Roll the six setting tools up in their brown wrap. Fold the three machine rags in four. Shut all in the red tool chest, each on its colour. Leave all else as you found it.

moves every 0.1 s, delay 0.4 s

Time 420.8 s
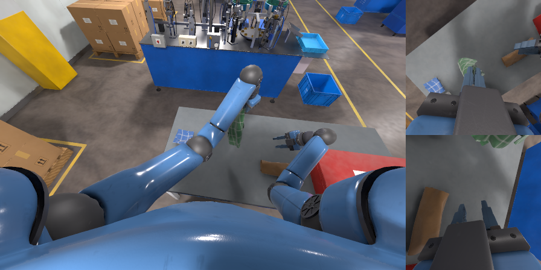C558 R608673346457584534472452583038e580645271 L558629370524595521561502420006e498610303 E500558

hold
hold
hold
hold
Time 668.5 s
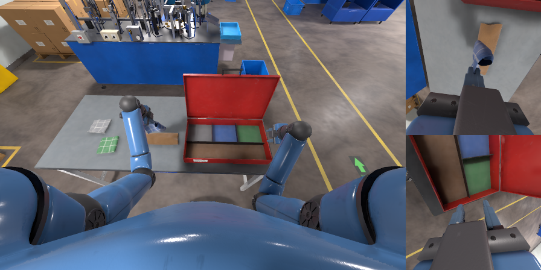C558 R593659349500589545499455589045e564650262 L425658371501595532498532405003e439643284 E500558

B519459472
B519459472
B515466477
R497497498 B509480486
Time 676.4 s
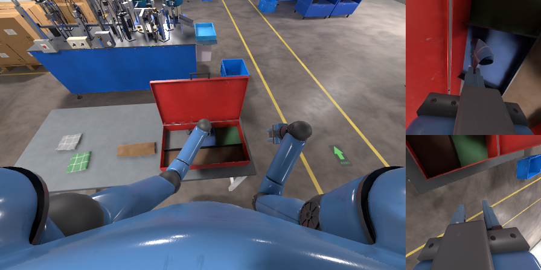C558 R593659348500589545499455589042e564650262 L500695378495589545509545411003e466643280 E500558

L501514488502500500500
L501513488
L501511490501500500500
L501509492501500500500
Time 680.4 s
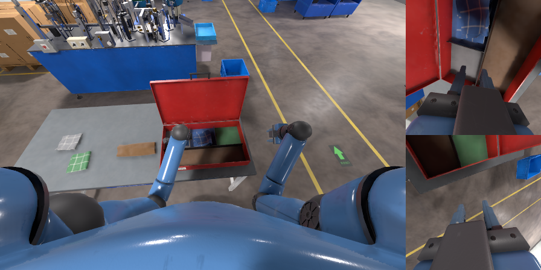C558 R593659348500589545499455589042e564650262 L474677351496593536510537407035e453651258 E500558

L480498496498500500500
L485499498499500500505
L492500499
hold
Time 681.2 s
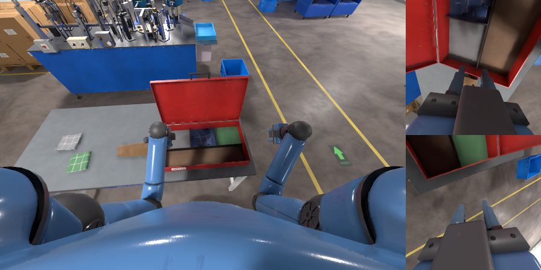C558 R593659348500589545499455589042e564650262 L453673348497595531510531406039e449651257 E500558

L509501503498498500500
L519503507497496499500
L526506511496495497504
L529509513496494496500
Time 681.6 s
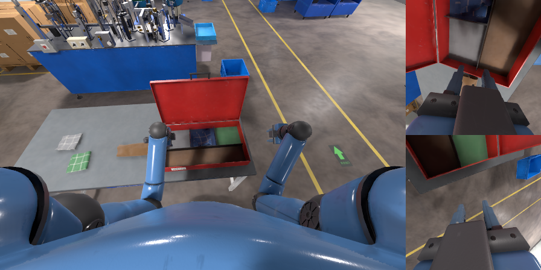C558 R593659348500589545499455589042e564650262 L453674348497595531510531406044e449651257 E500558

L530511514496493496500
L529512514495493497506
L527512514495493497500
L525513514495493496503
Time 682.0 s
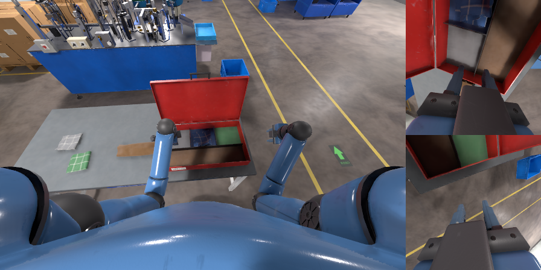C558 R593659348500589545499455589042e564650262 L462676351498596526517526405044e451650262 E500558

L524515515495494496500
L522516516496494496500
L522516518496493497500
L521517521495491498500
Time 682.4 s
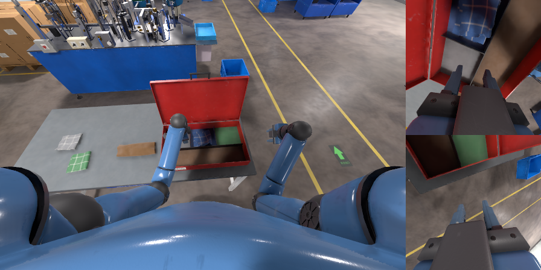C558 R593659348500589545499455589042e564650262 L475681358500598519529518406053e455648271 E500558

L520519522494491498500
L519522521494491499500
L514523516495491499500
L509524510496493499500
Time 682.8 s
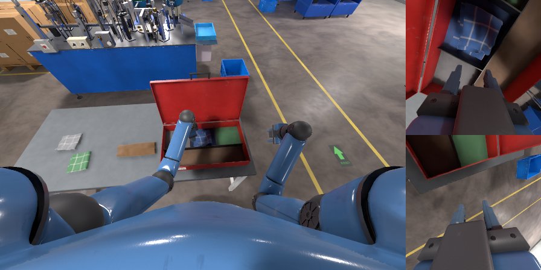C558 R593659348500589545499455589042e564650262 L485689366503599511539509409053e459644281 E500558

L504526504498496499500
L501525500
L499521499
L499516501
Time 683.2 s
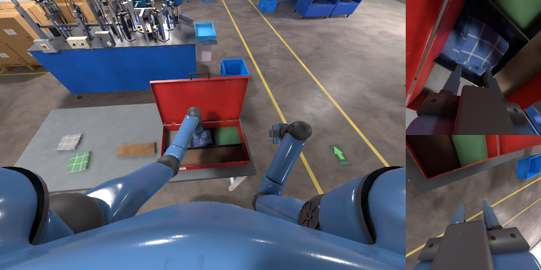C558 R593659348500589545499455589042e564650262 L492699374504600503552500415053e464635295 E500558

L500509501
L500502500
hold
hold
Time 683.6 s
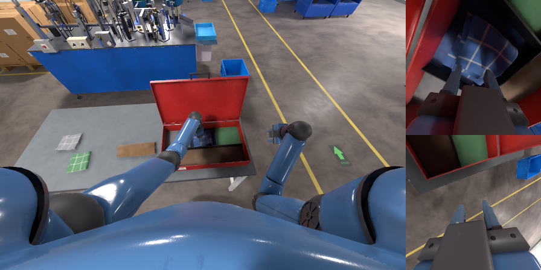C558 R593659348500589545499455589042e564650262 L493710375504600501554499416053e466632299 E500558

hold
L500500500
L500501500
L500501500
L500501500
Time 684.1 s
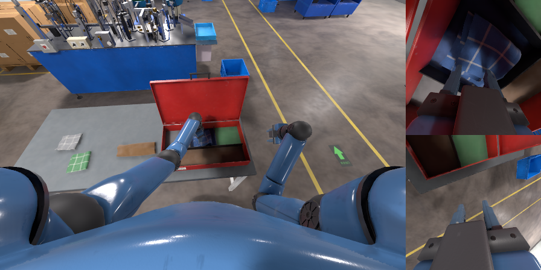C558 R593659348500589545499455589042e564650262 L493711375504600502554499416053e466631300 E500558

hold
L500501500
hold
L499501500500501500500
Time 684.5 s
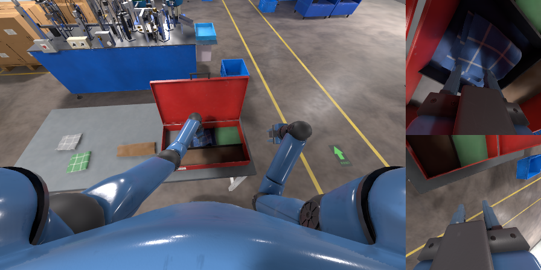C558 R593659348500589545499455589042e564650262 L493712375504600502554499416053e466631300 E500558

L498501501500503500500
L497501503500505500500
L495500504500507500500
L495500504500508500500
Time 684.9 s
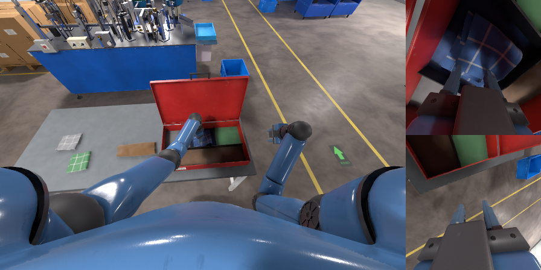C558 R593659348500589545499455589042e564650262 L493712375504600502553499416053e466631300 E500558

L495501505500508500500
L495501504500508500500
L496500504500507500500
L496500504501506500500
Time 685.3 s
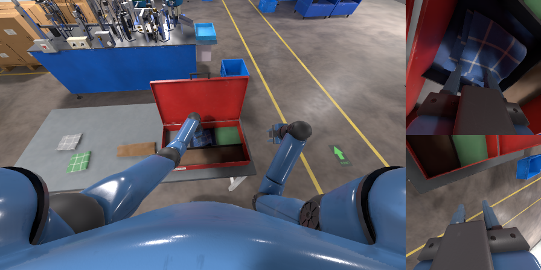C558 R593659348500589545499455589042e564650262 L491713376504600501546499411053e466629302 E500558

L496501503501505500500
L497501501500504500500
hold
hold
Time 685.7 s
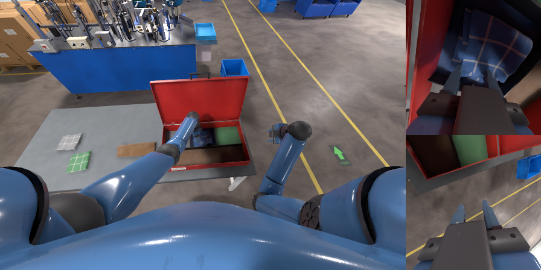C558 R593659348500589545499455589042e564650262 L489713378505600501535499406053e465627305 E500558

hold
L502498498500497500500
L504496495500494500500
L506496494500491500500
L507497494500489500500
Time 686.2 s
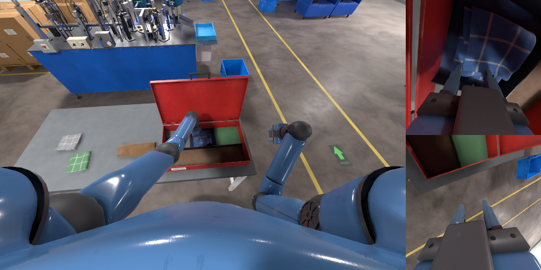C558 R593659348500589545499455589042e564650262 L488713379505600501531499405053e465626305 E500558

L507499494500490500500
L506501495500491500500
L504501496500493500500
L503502497500495500500
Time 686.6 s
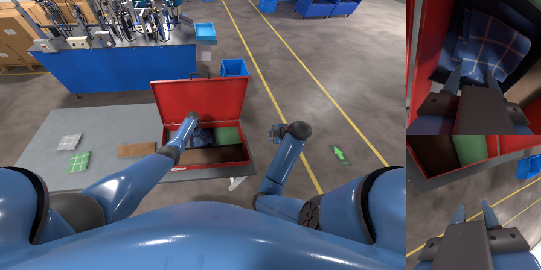C558 R593659348500589545499455589042e564650262 L490712377505600501539499408053e465629303 E500558

hold
hold
hold
L500500500
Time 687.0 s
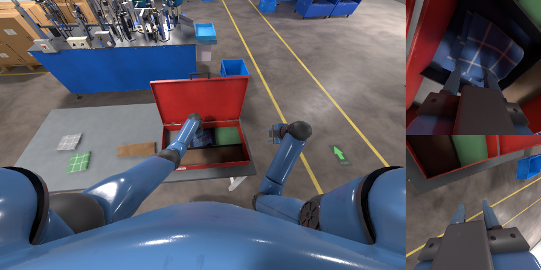C558 R593659348500589545499455589042e564650262 L492712375504600502551500414053e466631300 E500558

L501502500
L501503501
L500503501
L499502500500499499500
L499502501
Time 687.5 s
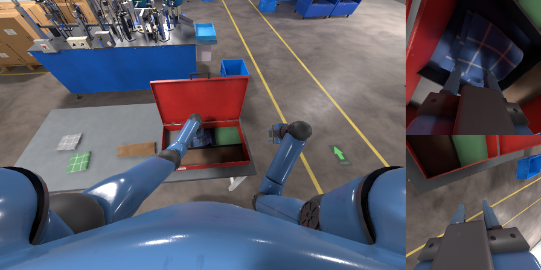C558 R593659348500589545499455589042e564650262 L493713375504600502553500415053e466631300 E500558

L499503501501500500500
L500503500
L500500500500500500500
L500500500
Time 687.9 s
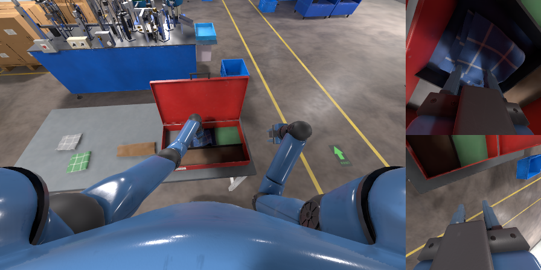C558 R593659348500589545499455589042e564650262 L493714375505600502554499416053e466630301 E500558

hold
hold
L500500499
hold
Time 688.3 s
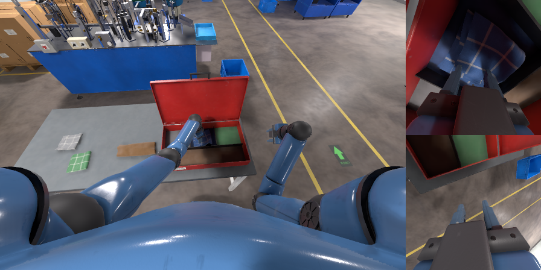C558 R593659349500589545499455589042e564650262 L493714376505600503554500416053e466630302 E500558

hold
hold
hold
L499501501500502500500
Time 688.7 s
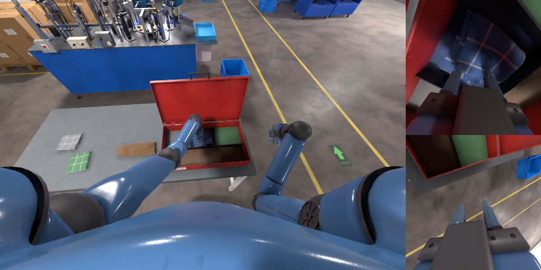C558 R593659348500589545499455589042e564650262 L493714375505600503554500416053e466630301 E500558

L498501502500504500500
L496500503500506500500
L495500504500508500500
L494501505500508500500
L494501505500508500500
L495500504500508500500
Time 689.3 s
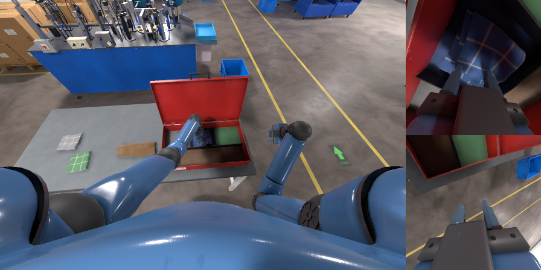C558 R593659348500589545499455589042e564650262 L492714376505600502551500414053e466629302 E500558

L495500504500507500500
L496501503500506500500
L497501503501504500500
L498501501501502500500
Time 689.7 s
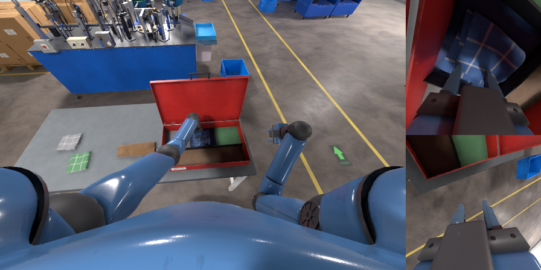C558 R593659348500589545499455589042e564650262 L490715378505600502540499408053e466627305 E500558

L499501500500501500500
hold
hold
L500493499500500500503
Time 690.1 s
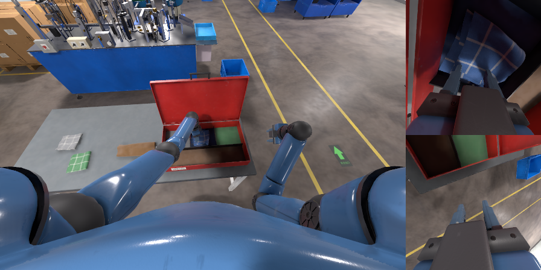C558 R593659348500589545499455589042e564650262 L488714379506600501532500405053e465626306 E500558

L500486498500500500493
L501482498
L501481495501501501488
L500483492503503502500
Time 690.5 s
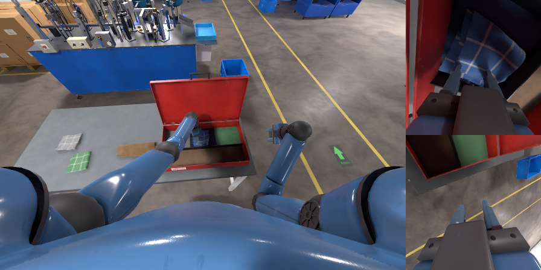C558 R593659348500589545499455589042e564650262 L488714379506600501531499405053e465625307 E500558

L500485489505505503483
L501486485506506504500
L501487482506506504496
L501490480506506503500
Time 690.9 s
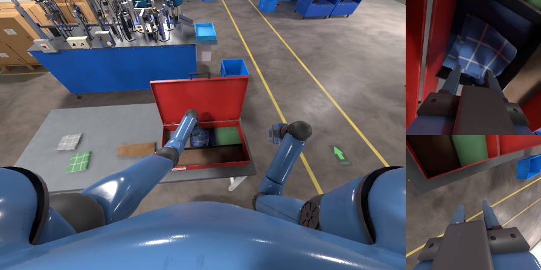C558 R593659348500589545499455589042e564650262 L488707378505600502530500405054e464630301 E500558

L501493481505505502500
L502495483504503502500
L502497487502502502500
L501499493501502501500
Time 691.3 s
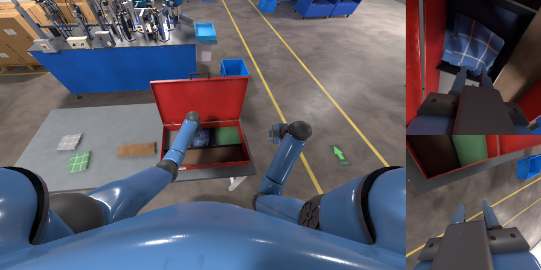C558 R593659348500589545499455589042e564650262 L489701371500599510522510403033e463639289 E500558

L500500499500501500503
hold
hold
hold
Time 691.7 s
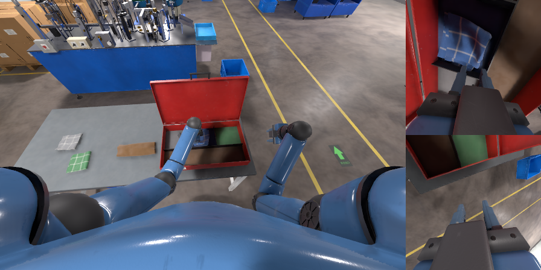C558 R593659348500589545499455589042e564650262 L489698364498599517516517403033e462644280 E500558

L500499499500500500503
L500499499500500500495
hold
hold
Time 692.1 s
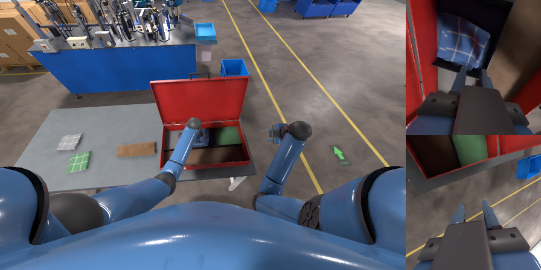C558 R593659348500589545499455589042e564650262 L489698364498599517515517403033e461644279 E500558

L500503504498501500514
L501506507496503500518
L502509509494505500500
L502511508493506500519
